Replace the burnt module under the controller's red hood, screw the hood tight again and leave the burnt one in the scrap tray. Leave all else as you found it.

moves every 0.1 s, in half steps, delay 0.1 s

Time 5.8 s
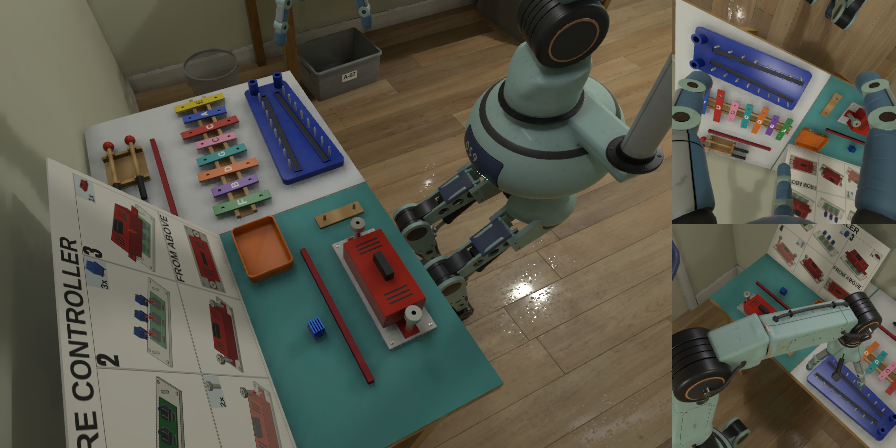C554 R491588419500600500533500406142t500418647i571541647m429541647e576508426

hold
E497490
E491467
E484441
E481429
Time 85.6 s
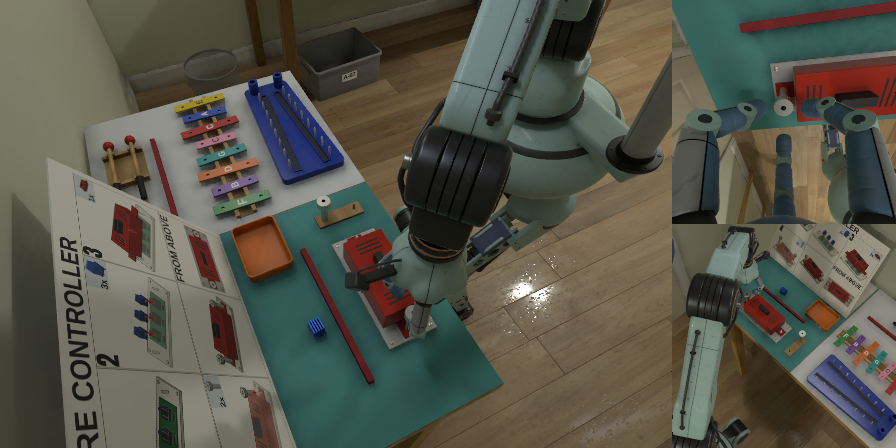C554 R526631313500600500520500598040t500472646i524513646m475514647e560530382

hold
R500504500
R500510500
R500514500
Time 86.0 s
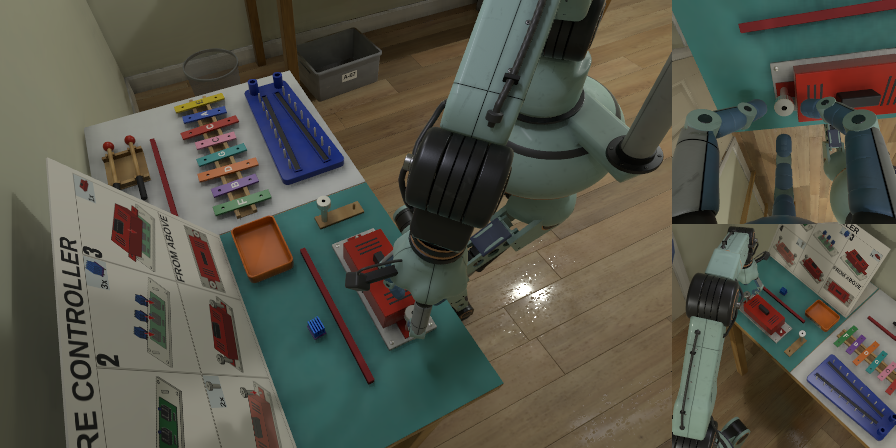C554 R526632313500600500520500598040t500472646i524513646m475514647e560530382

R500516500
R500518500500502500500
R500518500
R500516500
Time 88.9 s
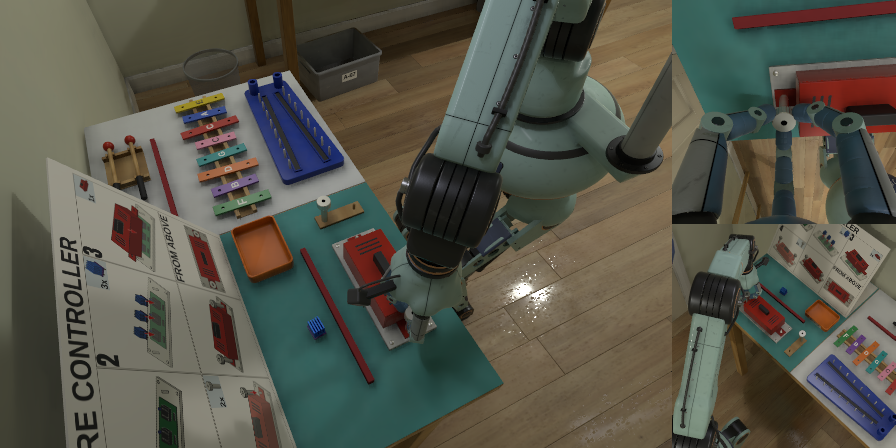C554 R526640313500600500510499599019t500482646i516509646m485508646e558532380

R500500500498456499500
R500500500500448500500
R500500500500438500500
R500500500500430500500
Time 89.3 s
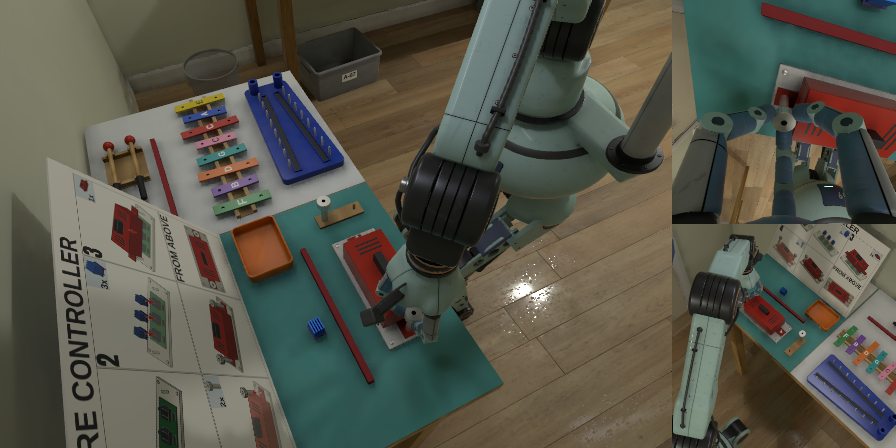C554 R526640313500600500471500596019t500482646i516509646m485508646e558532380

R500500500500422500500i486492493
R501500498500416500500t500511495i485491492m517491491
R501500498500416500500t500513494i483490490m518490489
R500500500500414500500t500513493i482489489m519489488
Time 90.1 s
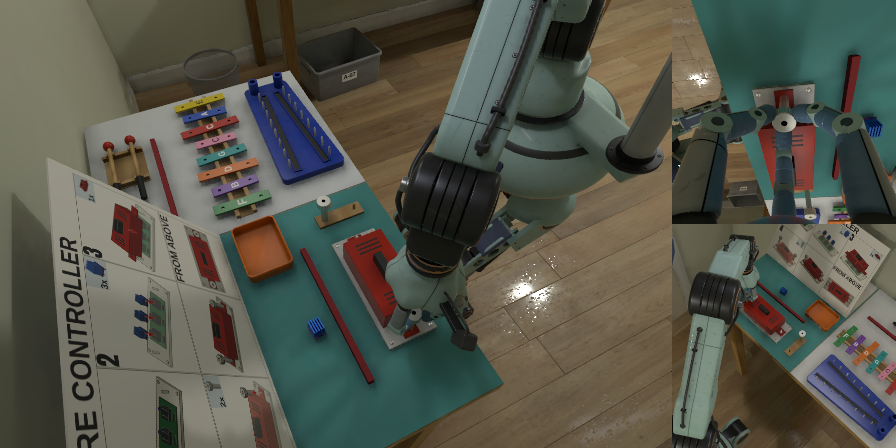C554 R526640313500600500401500515018t500482645i515509646m486508646e558532380

R501500498t500508496i488493494m514493493
hold
R500500500500498500500t500510496i486492493m516492492
R501500498500488500500t500512495i484491491m518490490
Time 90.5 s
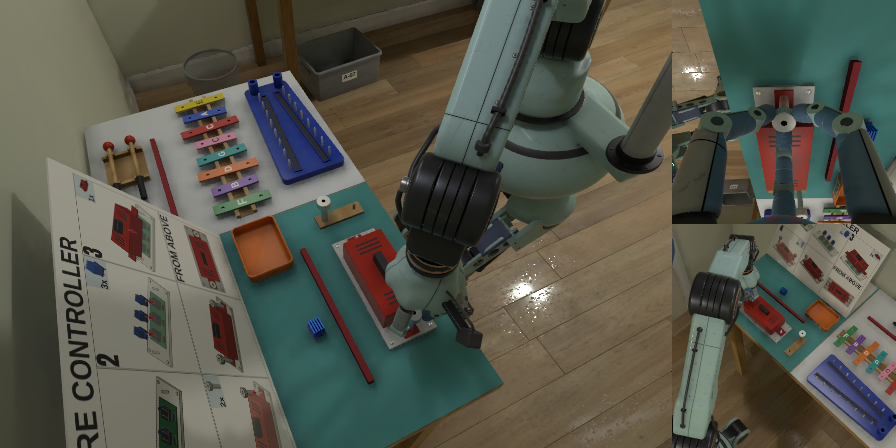C554 R526640313500600500401500511019t500482646i516509646m485508646e558532380

R501498498500476500500t500510495i486492492m516491491
R501500498500462500500t500509496i487492493m515492492
R501500498500450500500t500511495i485491492m517491491
R501500498500436500500t500513494i483490491m519490489
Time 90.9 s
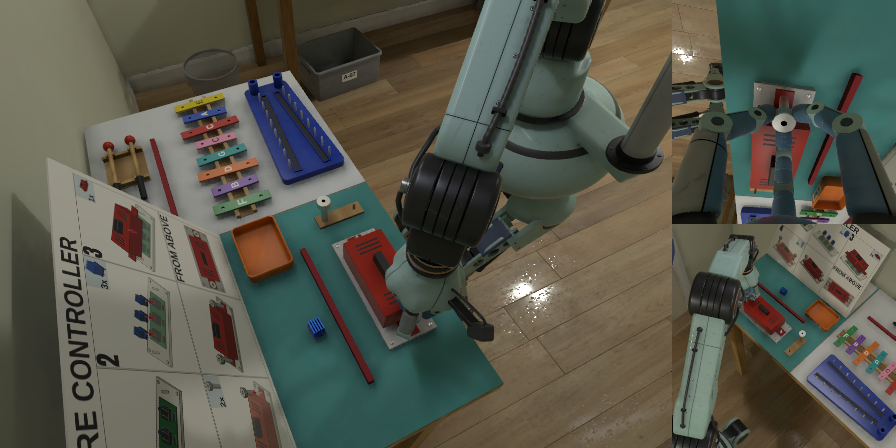C554 R526640313500600500401500489019t500482646i515509646m485508647e558532380

R501500498500422500500i483490490m520490489
R500500500500412500500m520490488
R500500500500408500500
R503500499501406498500
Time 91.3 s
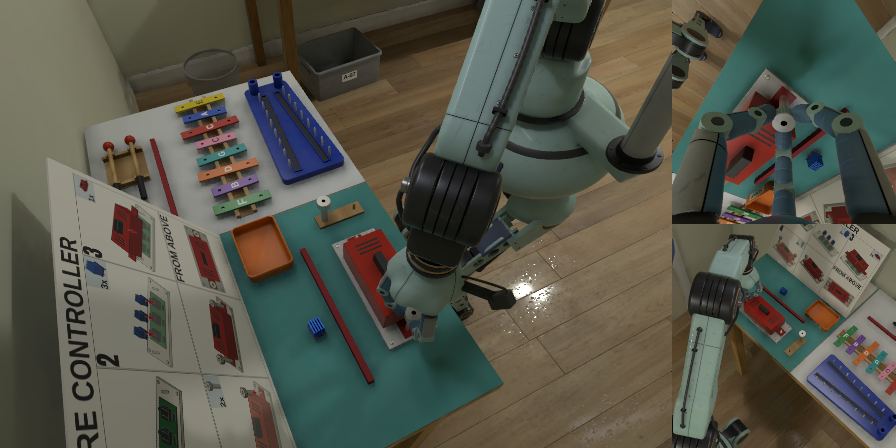C554 R526640313499600500430500428018t500482646i515509646m485508646e559532380

R503500499501406498500
R502502501500406500500
R502500501500406500500
R502500501500406500500
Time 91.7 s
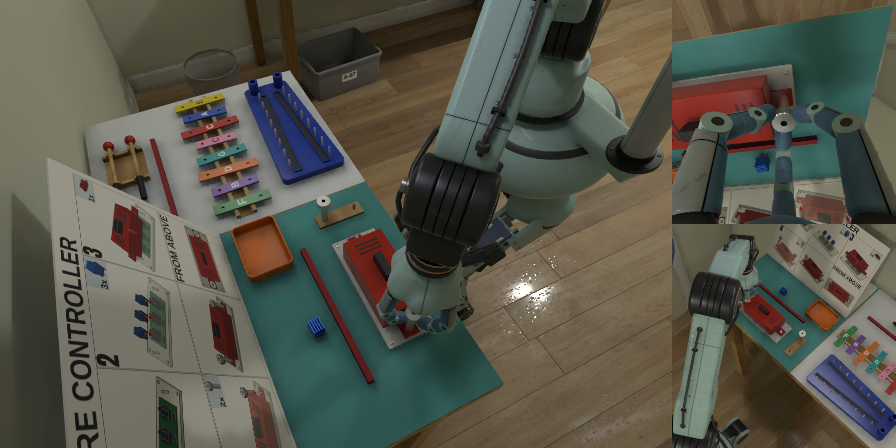C554 R526640313500600500486500401018t500482646i515509646m485508646e558532380

R502500501500408500500
R502500501500406500500
R500500500500406500500
R500500500500406500500
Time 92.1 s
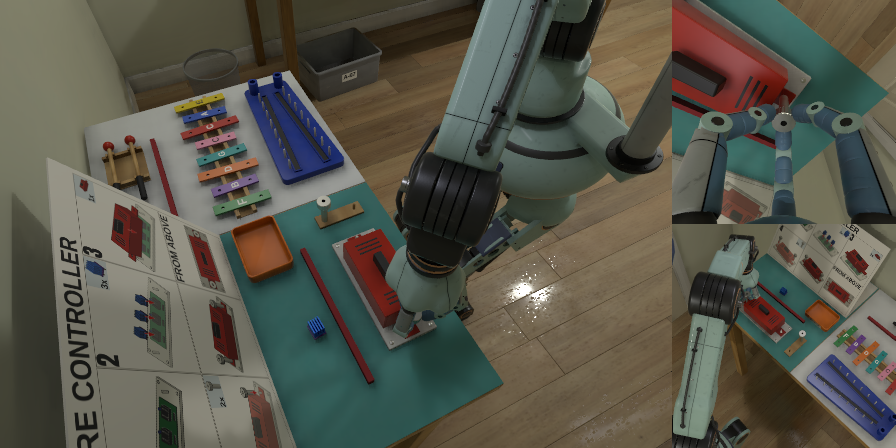C554 R526640313500600500561500421018t500482646i515509646m485508646e558532380

R500500500502406501500
R499500502502406501500
R500500500500406500500
R500500500500406500500
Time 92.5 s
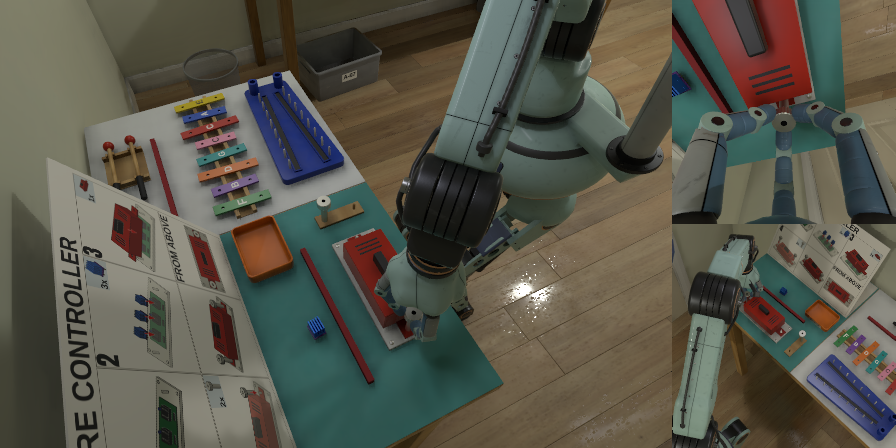C554 R526639313500600500598500480018t500482646i515509646m486508646e558532380

R499500502500408500500
R500500500500406500500
R502500501500406500500
R501500503500406500500
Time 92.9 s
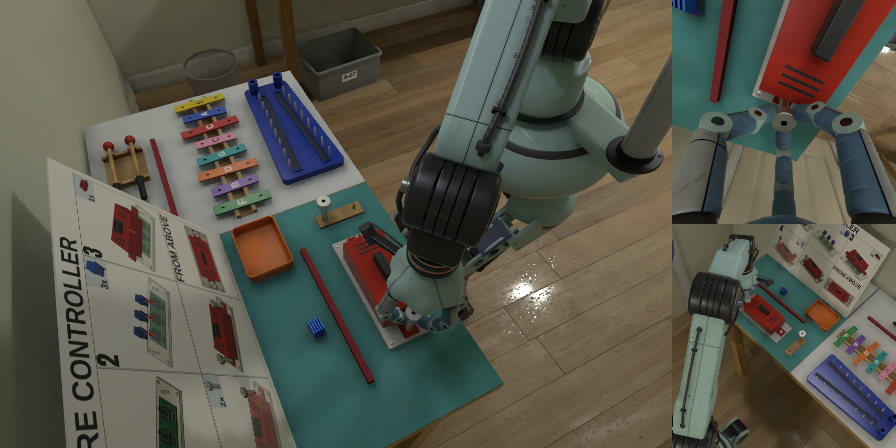C554 R526639313500600500591500541018t500482646i515509646m486508646e558532380

R500500500500412500500
R500500500500446500500
R500500500500480500500
Rt500511494i486492492m516492491
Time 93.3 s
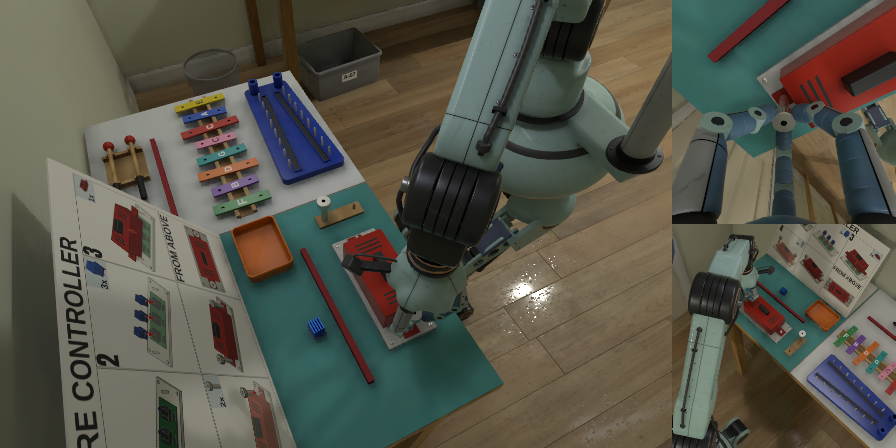C554 R526639313500600500559500580018t500482646i515508646m486508646e559532380

Rt500509496i488493494m514493493
Rt500507497i491495496m510495495
Rt500503499i497498499m504498499
Rt500499500i501500500m499500500
Rt500497500i502502500m497501500
Rt500495500i504502500m496502500
hold
Rt500498500i503502500m496503500
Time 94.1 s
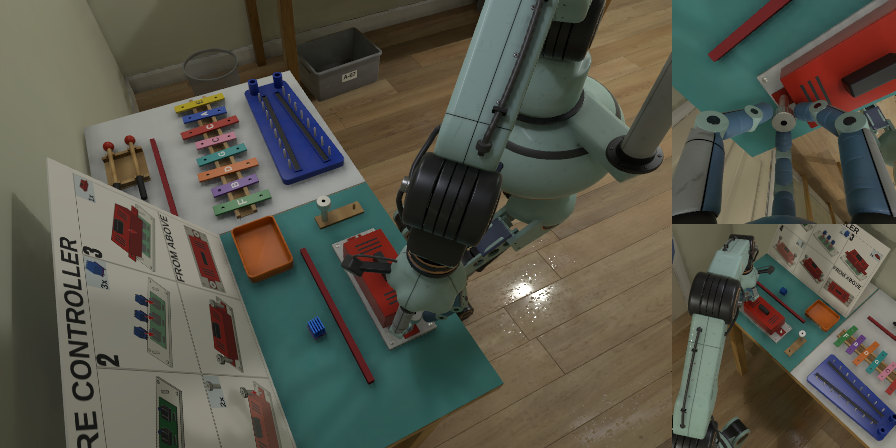C554 R526639313500600500560500580028t500477646i519511646m482510647e559532380

Rt500499500
hold
Rt500499500i501501500
R500500500500502500500
R500498500500512500500
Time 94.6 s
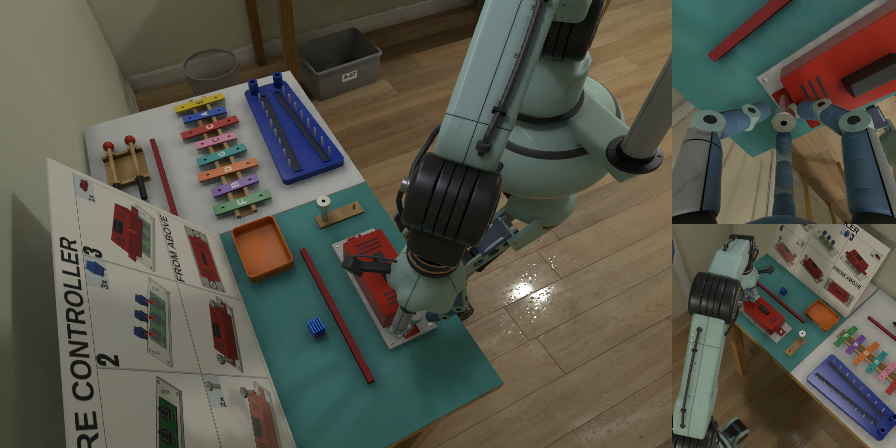C554 R526639313500600500560500580032t500476646i521512646m479512647e559532380

R500498500500524500500
R500500500500538500500
R500500500500552500500
R500500500500566500500
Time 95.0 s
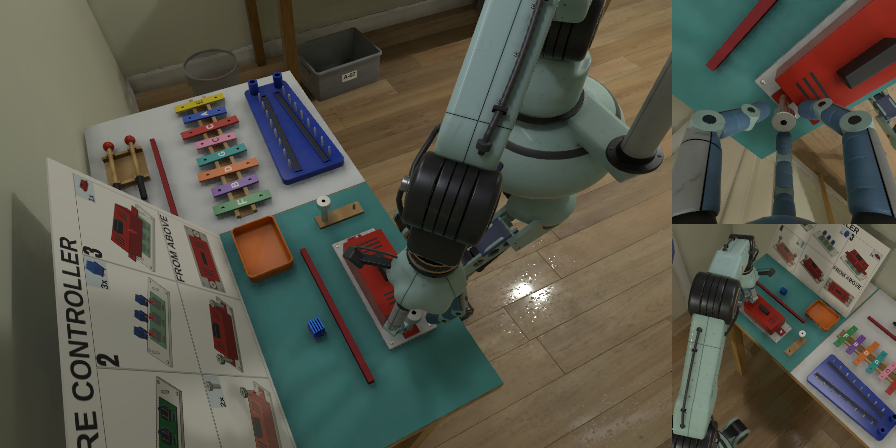C554 R526639313500600500576500565033t500475646i521512646m479512647e559532380

R500500500500578500500
R500500500500592500500
R500498500500600500500
R500500500500604500500
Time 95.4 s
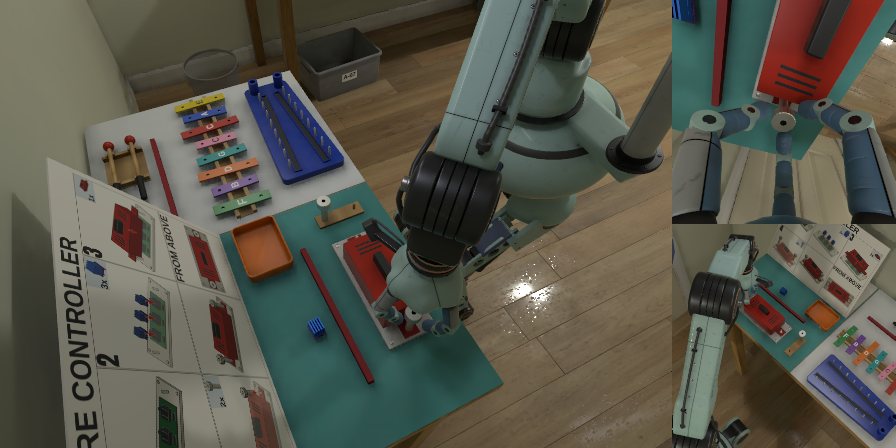C554 R526639313500600500599500516033t500475646i521512646m479512647e559532380

R501502498500606500500
R501502498500606500500
R500500500500606500500
R500500500500608500500
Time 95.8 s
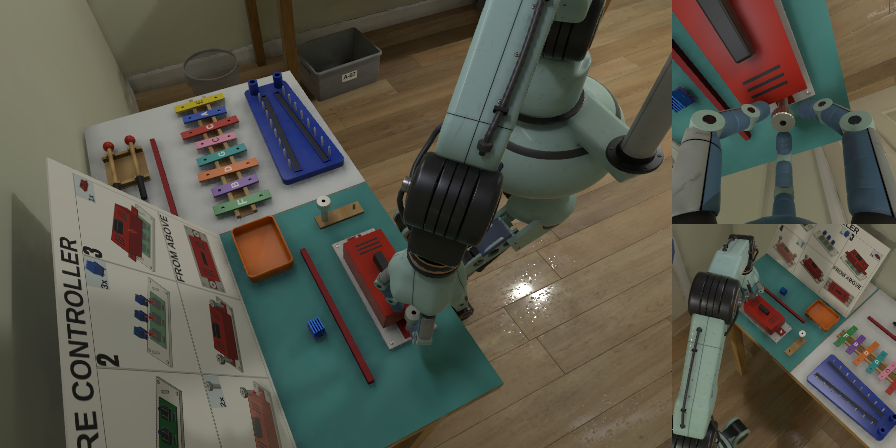C554 R526639313500600500581500441033t500475646i521512646m479512647e559532380

R500500500500608500500
R500500500500604500500
R500500500500604500500
R500500500500606500500
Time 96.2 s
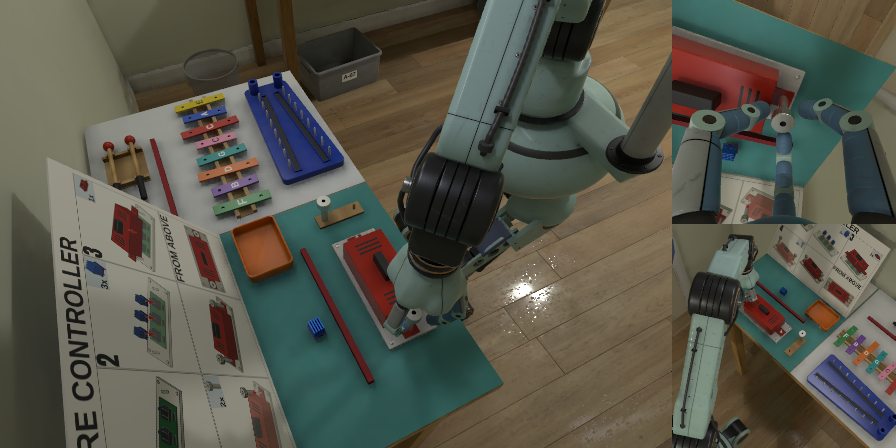C554 R526639313499600500504500400033t500475646i521512646m479512647e559532380

R500500500498606499500
R500500500498606499500
R500498500500608500500
R500500500500606500500
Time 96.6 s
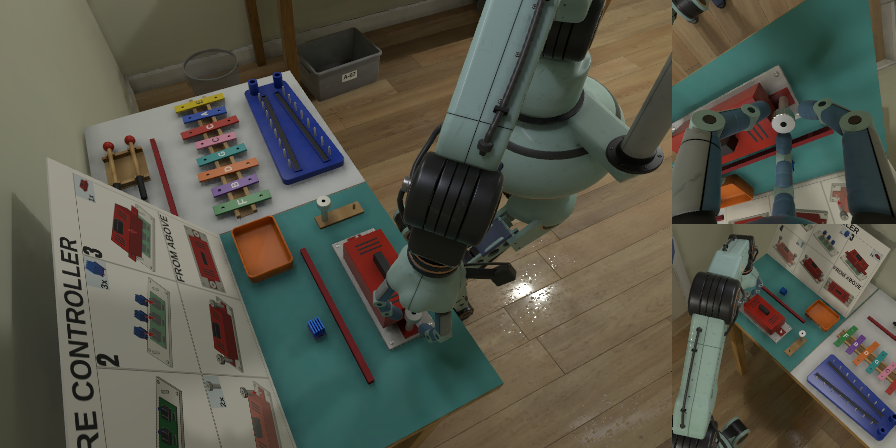C554 R526639313500600500438500422033t500475646i521512646m479512647e559532380

R500500500500606500500
R499500502500606500500
R499500502500606500500
R500500500500606500500
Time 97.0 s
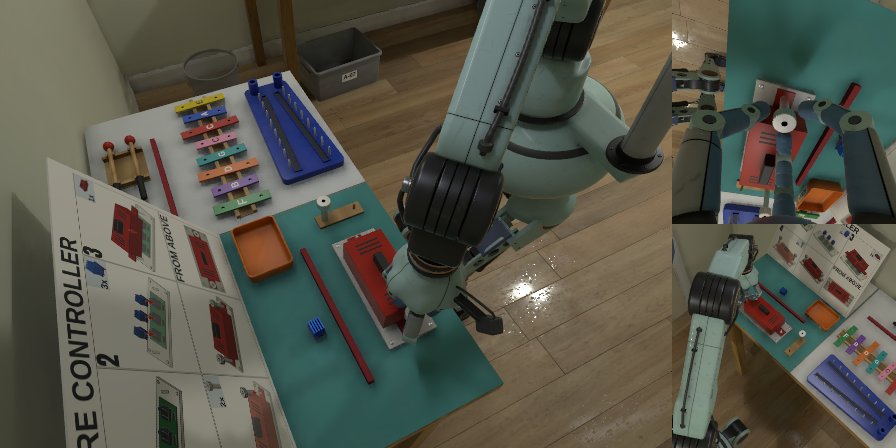C554 R526639313500600500400500501033t500475646i521512646m479512647e559532380

R500500500500606500500
R500500500500606500500
R500500500500606500500
R500500500500606500500
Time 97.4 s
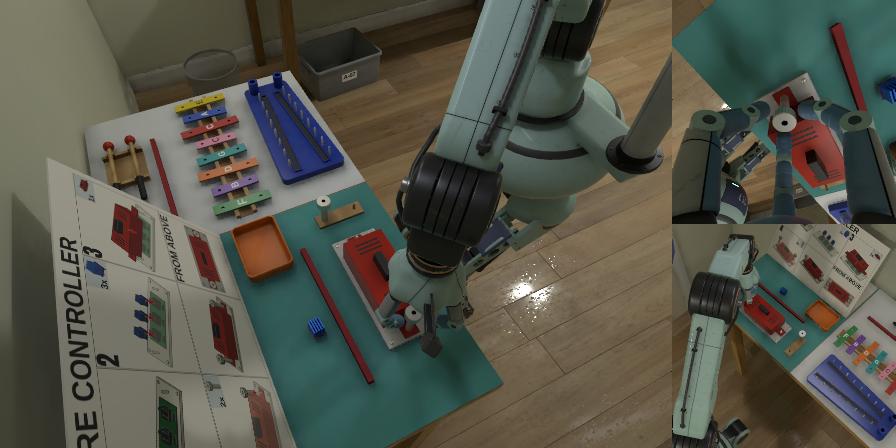C554 R526639313500600500431500573033t500475646i521512646m479512647e558532380

R500500500500606500500
R500500500499606502500
R502500501499598502500
R502500501500562500500
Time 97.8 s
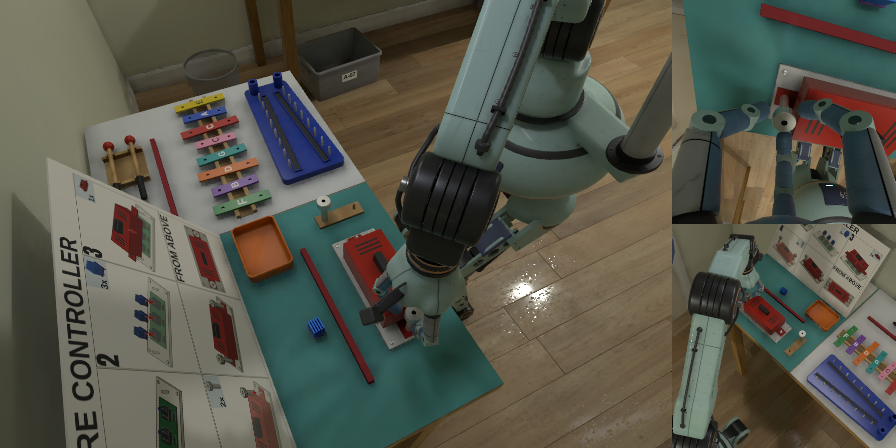C554 R526639313500600500504500600033t500475646i521512646m479512647e559532380

hold
hold
hold
Rt500504500i496498500m504497500
hold
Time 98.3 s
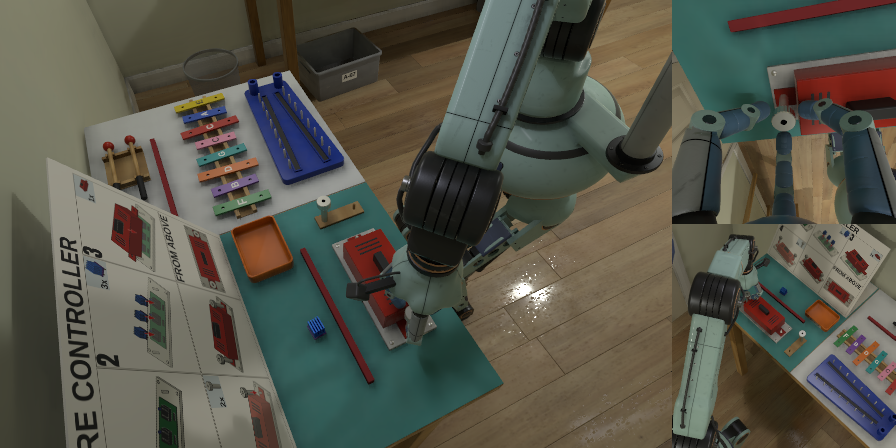C554 R526639313500600500522500598033t500475646i521512646m479512647e559532380

Ri496498500m504497500
Rt500504500i496498500m505498500
Rt500504500i496498500m505498500
Ri496498500m505498500
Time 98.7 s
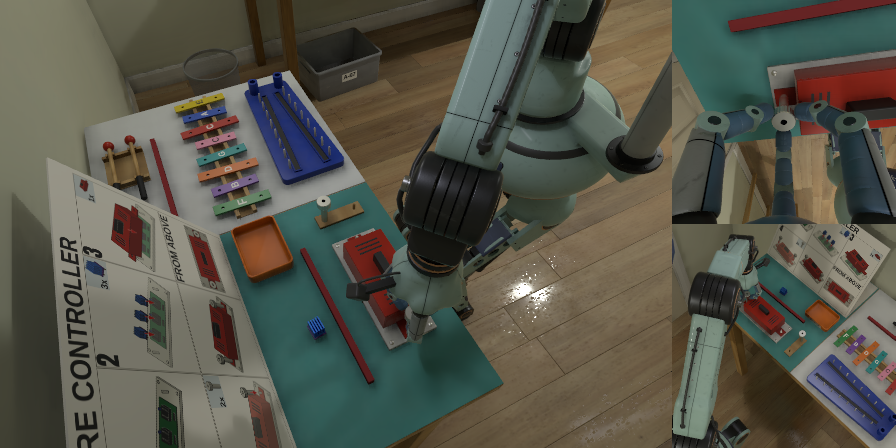C554 R526639313500600500522500598024t500480646i517510646m483509647e559532380

Rt500501500i499499499m502499499
Rt500505498i493495496m507496496
Rt500510495i487492492m513492492
Rt500513493i483490490m516490490
Ri484491491
hold
Rt500512495m515491491
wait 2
R500500500500490500500
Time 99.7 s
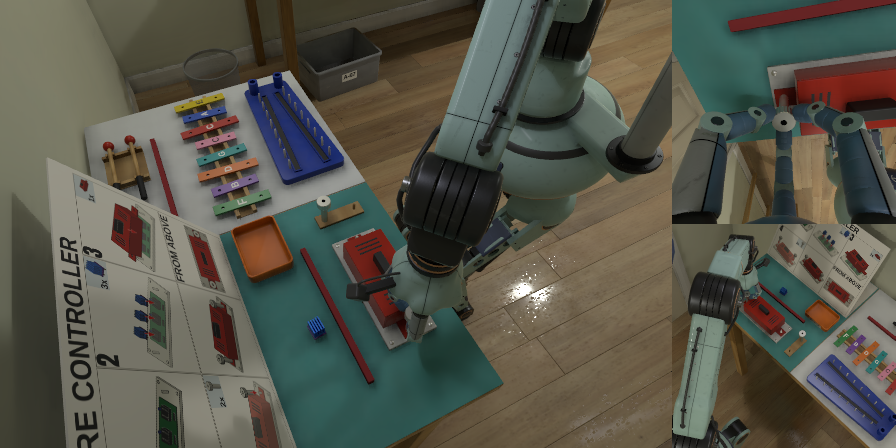C554 R526639313500600500522500598019t500482646i516509646m486508646e559532380

R500500500500476500500
R498500499500462500500
R499500497500448500500
R501500498500434500500
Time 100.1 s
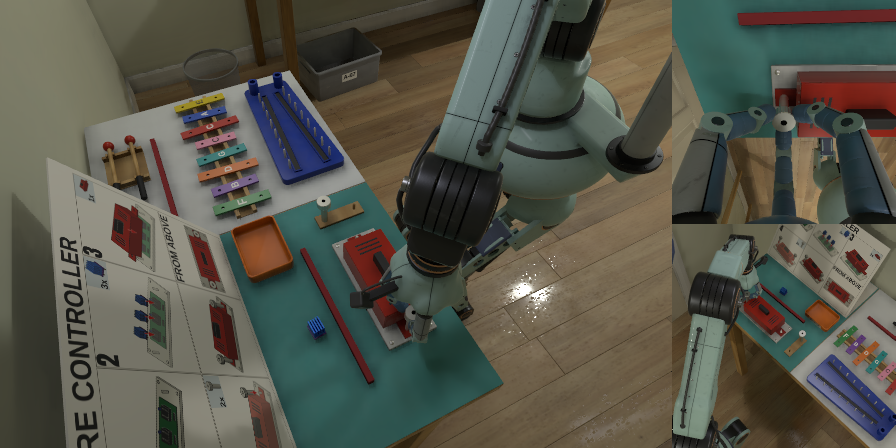C554 R526639313500600500500500600018t500482646i515510646m486508646e559532380

R500500500500422500500
R500500500500412500500i486489492m516491491
R500500500500404500500
R501498498500402500500
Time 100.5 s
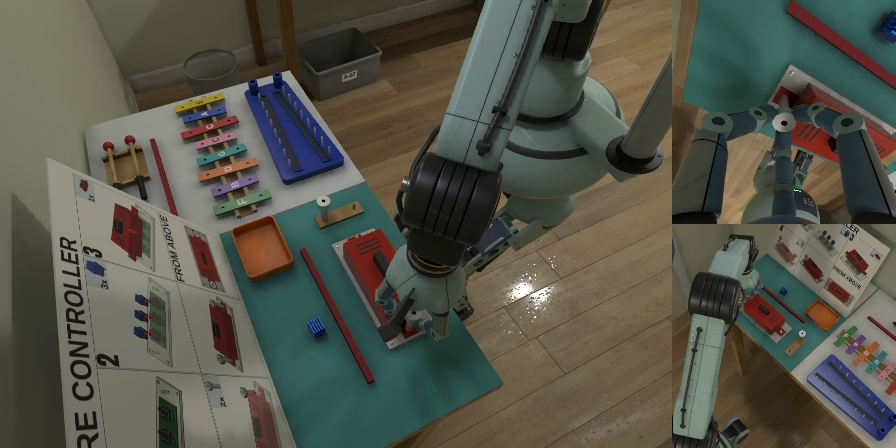C554 R526639313500600500442500582018t500482646i515510646m486508646e559532380

R501498498500400500500
R501498498500402500500
R501498498500402500500
R501498498500402500500
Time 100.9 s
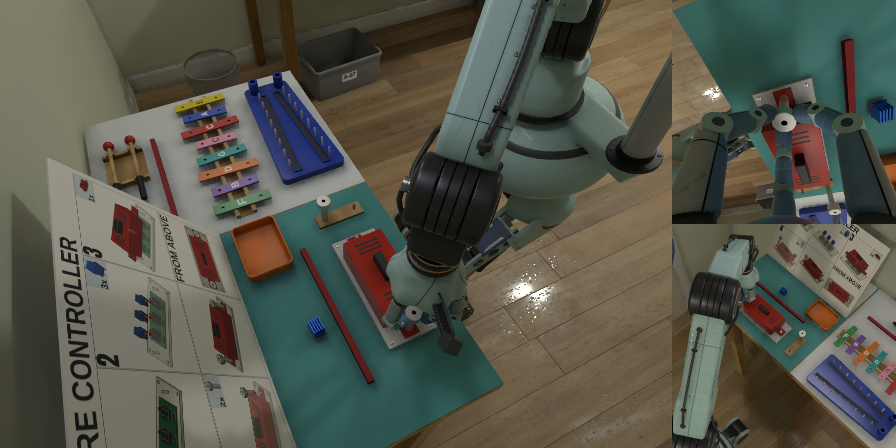C554 R526639313500600500402500520019t500482646i515510646m486508646e559532380

R501500498500402500500
R501500498501402498500
R503500499501402498500
R503500499500402500500
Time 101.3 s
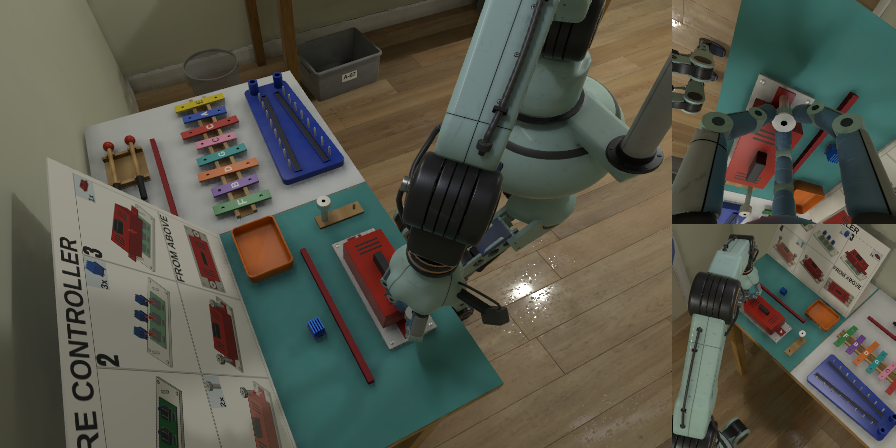C554 R526639313500600500415500448018t500482646i515510646m485508646e558532380

R503500499500402500500m517492491
R504500500500400500500
R504500502500402500500
R502500501501400498500
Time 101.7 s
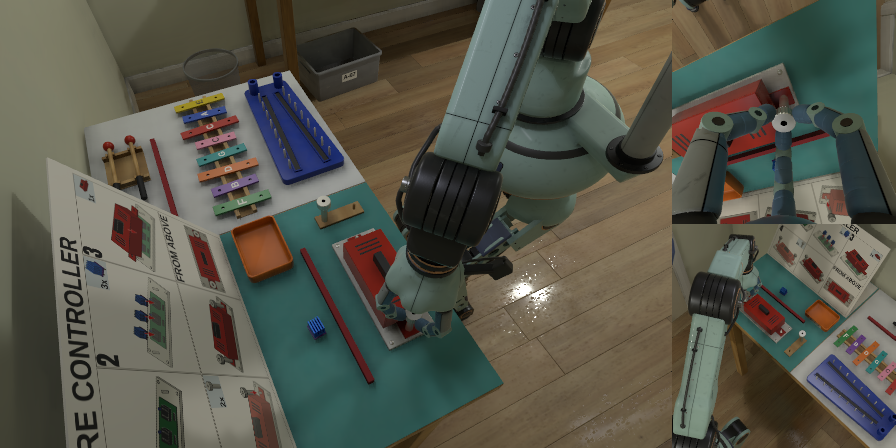C554 R526639313499600500463500407018t500482646i515509646m485508646e559532380

R502500501501400498500
R502500501500402500500
R502500501500402500500
R502500501500402500500
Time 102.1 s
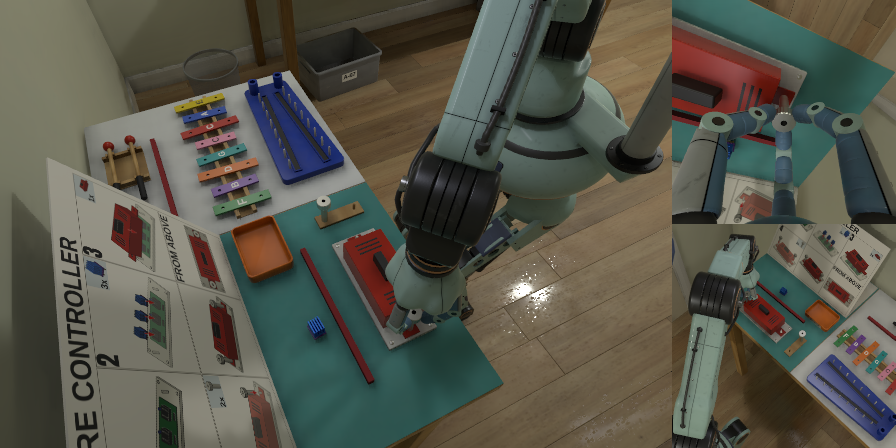C554 R526639313500600500537500407018t500482646i515509646m485508646e559532380

R502500501500402500500
R502500501500402500500
R502500501502402501500
R502500501502400501500
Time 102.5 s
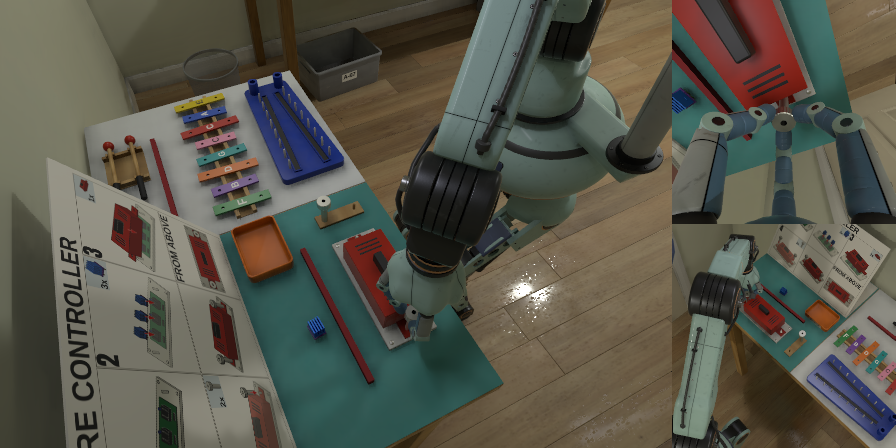C554 R526639313500600500594500465018t500482646i515509646m486508646e559532380

R502500501500400500500t500512494i487489492
R501500503500402500500
R499500502500402500500
R500500500500402500500
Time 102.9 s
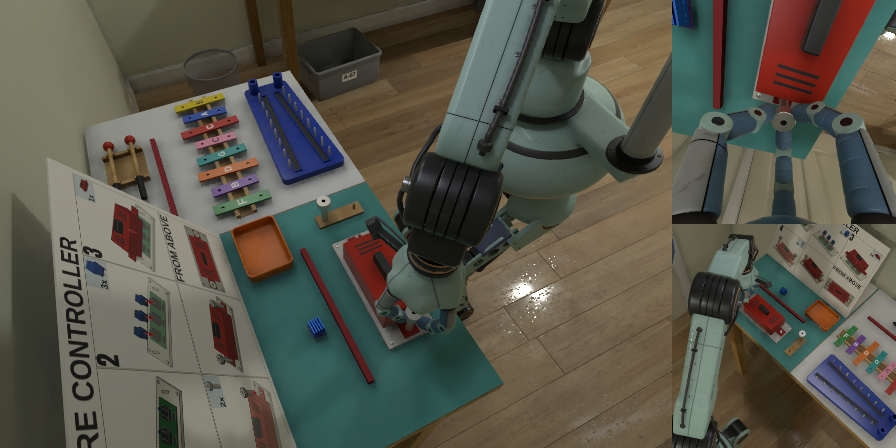C554 R526639313500600500592500538018t500482646i515509646m486508646e559532380

R500500500500408500500
R500500500500442500500
R500500500500480500500
hold
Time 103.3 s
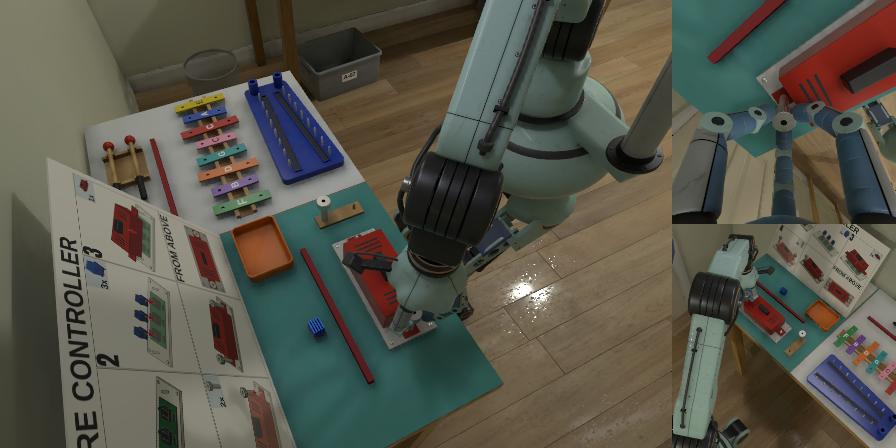C554 R526639313500600500561500579018t500482646i516509646m486508646e559532380

R500500500500500500500
Rt500509496i489493495m512494494
Rt500503498i496497498m504498498
Rt500499500i501500500m499501500
Rt500497500i503501500m497502500
Rt500495500i504502500m496502500
Rt500494500i505503500m493504500
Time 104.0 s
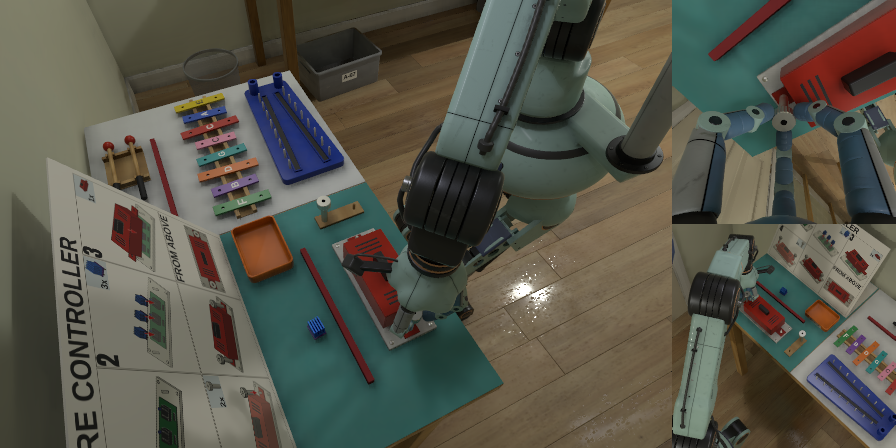C554 R526639313500600500560500580025t500479646i518510646m484510646e559532380

Rt500497500m495503500
Ri502502500
hold
hold
R500500500500502500500
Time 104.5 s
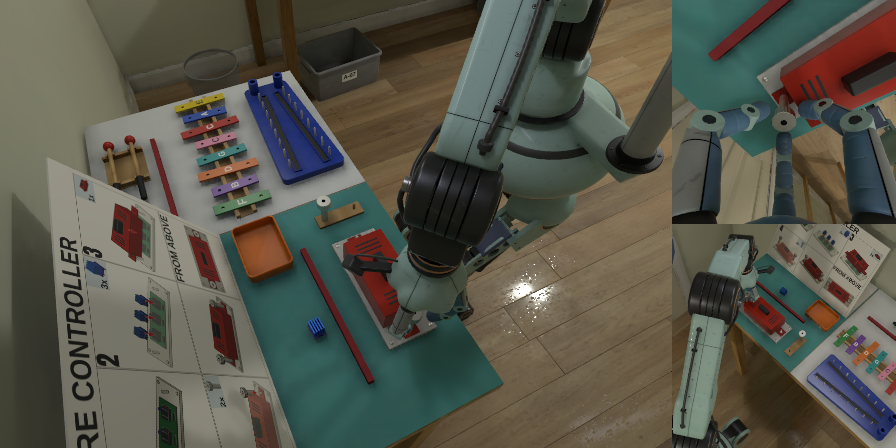C554 R526639313500600500560500580033t500475646i522513646m479512646e559532380

R500498500500512500500
R500498500500524500500
R500500500500538500500
R500500500500550500500
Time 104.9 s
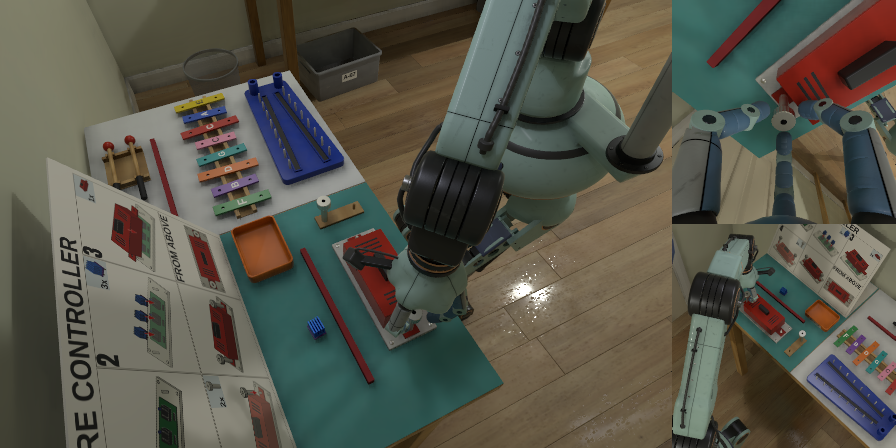C554 R526639313500600500570500572033t500475646i522513646m479512646e559532380

R498500499500566500500
R498500499500578500500
R500502500500590500500
R500500500500602500500
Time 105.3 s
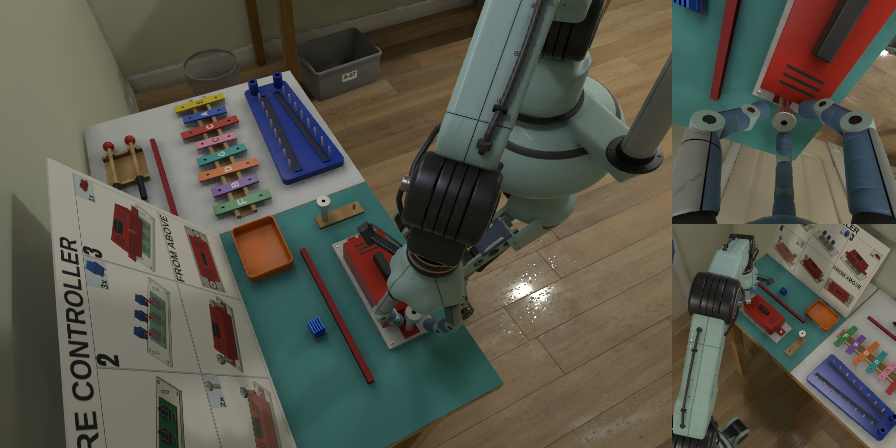C554 R526639313500600500596500527034t500475646i522513646m479512646e559532380

R500500500500606500500
R500500500500606500500
R499500502500608500500
R500500500500606500500
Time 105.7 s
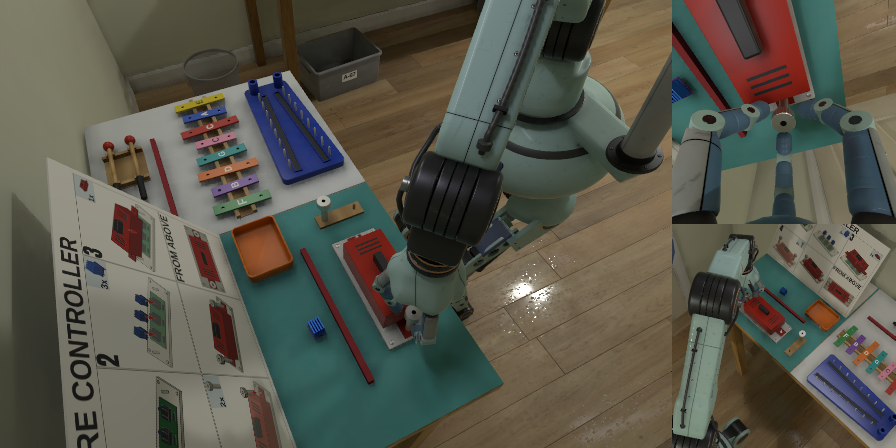C554 R526639313500600500581500441034t500475646i522513646m479513646e559532380

R500500500500606500500
R500502500500606500500
R500502500500604500500
R500500500500606500500
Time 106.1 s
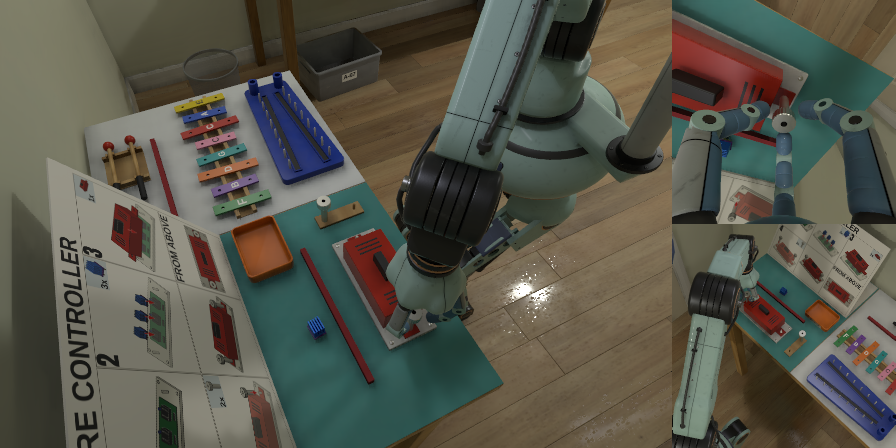C554 R526639313500600500513500401034t500475646i522513646m479513646e559532380

R500498500500606500500
R500498500500606500500
R500500500498606499500
R500500500498606499500
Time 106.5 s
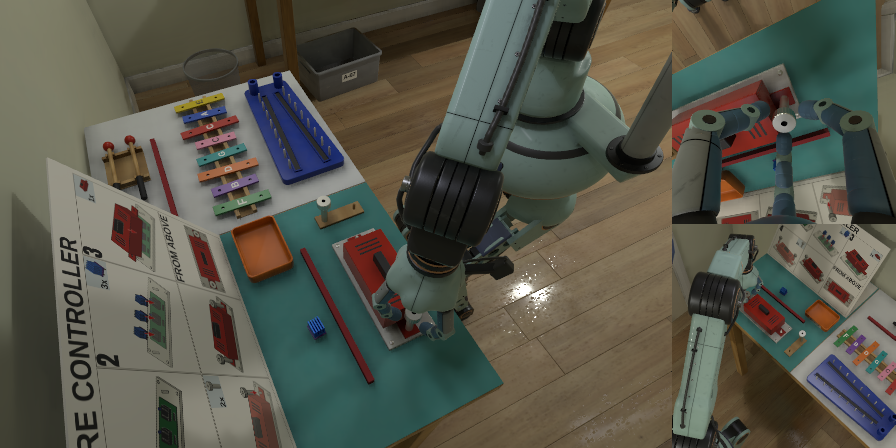C554 R526639313500600500438500422034t500475646i522513646m479513646e559532380

R500500500500606500500
R502500501500606500500
R502500501500606500500
R500500500500606500500
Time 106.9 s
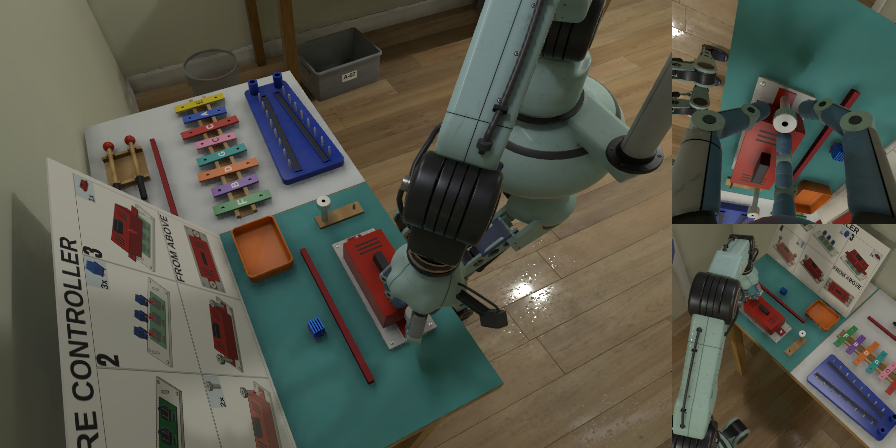C554 R526639313500600500402500481034t500475646i522513646m479513646e559532380

R500500500500606500500
R500500500500604500500
R500500500500606500500
R500500500500606500500
